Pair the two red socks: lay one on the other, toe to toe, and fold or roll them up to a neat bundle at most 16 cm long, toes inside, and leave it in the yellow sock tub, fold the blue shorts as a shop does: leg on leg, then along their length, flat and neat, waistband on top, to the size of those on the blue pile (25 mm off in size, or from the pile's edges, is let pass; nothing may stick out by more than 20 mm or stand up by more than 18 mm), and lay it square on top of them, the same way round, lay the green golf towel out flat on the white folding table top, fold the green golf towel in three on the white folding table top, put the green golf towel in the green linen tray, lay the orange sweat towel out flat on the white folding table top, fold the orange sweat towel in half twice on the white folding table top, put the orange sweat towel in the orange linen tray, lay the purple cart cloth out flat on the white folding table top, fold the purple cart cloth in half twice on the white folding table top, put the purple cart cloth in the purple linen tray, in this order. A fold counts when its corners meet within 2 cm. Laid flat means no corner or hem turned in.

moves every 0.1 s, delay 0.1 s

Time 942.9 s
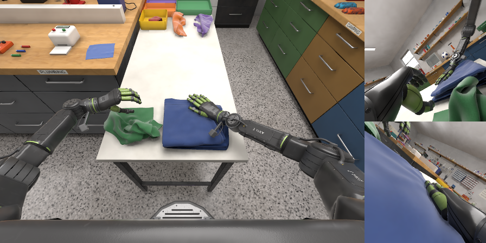C555 R524658374468587537443452567029t556604574i527643597m504653602r483645597l460623585e596596287 L451625360573564524439577480050t515486624i521420625m504421625r487420622l472418610e397595276 E500555

hold
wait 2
R500490499t499500501
R500480499
R502471499
R504466498
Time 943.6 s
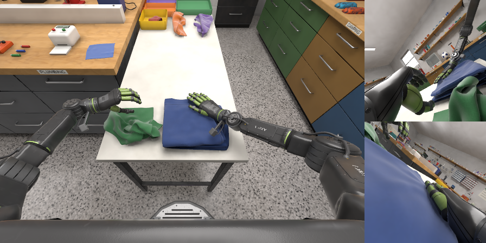C555 R524654374468587537443451566029t555604575i527643597m504653602r483645597l460623585e599590290 L451625360573564524439577480050t515486624i521420625m504421625r487420622l472418610e397595275 E500555

R509465497500501499500t501500500
R514467495499503499500
R523470493498506499500
R532473491498508499500
R538476490498510498500t501500499e520463491
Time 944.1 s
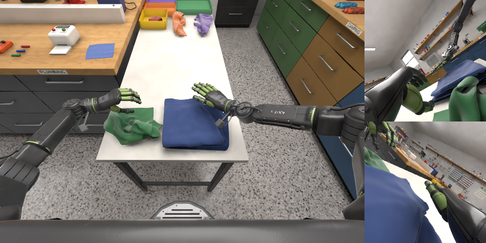C555 R530637372471588538446453570030t556604575i527643597m504653602r483645597l460623585e608567296 L451625360573564524439577480050t515486624i521420625m504421625r487420622l472418610e397595275 E500555

R541478488497512498500e519464488
R541481488497512499500t499500500e518470485
R540484488497512499500e518480481
R539487487496513498500e519488477
R537487487497514498500e518493476
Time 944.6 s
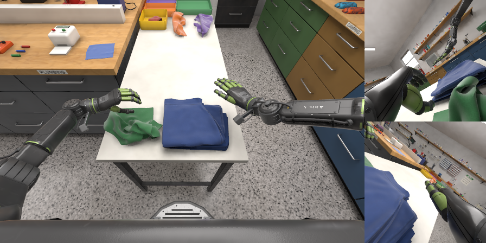C555 R552627366482590539462457582030t556604574i527643597m504653602r483645597l460623585e619551287 L451626360573564524439577480050t515486624i521420625m504421625r487420622l472418610e397596275 E500555

R533491486498513499500e516499476
R528492488498511499500e512500480
R520494491498509499500
R513497494499506500500
R506499497499503500500
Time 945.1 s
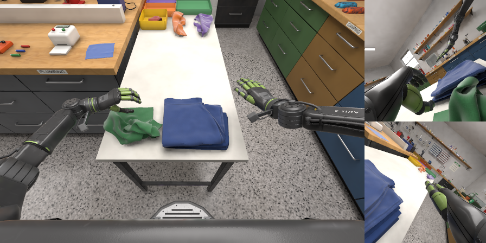C555 R569622360492592537481462590030t555604575i527643597m504653602r483645597l460623585e627548275 L451625360573564524439577480050t515486624i521420625m504421625r487420622l472418610e396595275 E500555

hold
hold
hold
L492495496499499502500
L482490493498498505500e490494491
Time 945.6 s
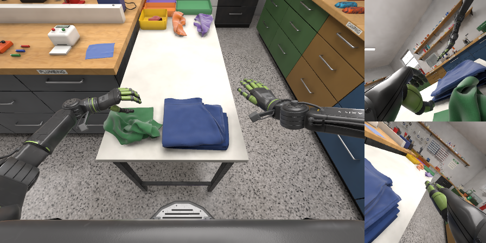C555 R571622359493593537484463591030t555604575i527643597m504653602r483645597l460623585e628548274 L451625360573564524439577480050t515486624i521420625m504421625r487420622l472418610e396595275 E500555

L472486491498498507500e484489487
L466485489497498509500
L461485486496497510500
L458486484496496510500
L456490484496496510500
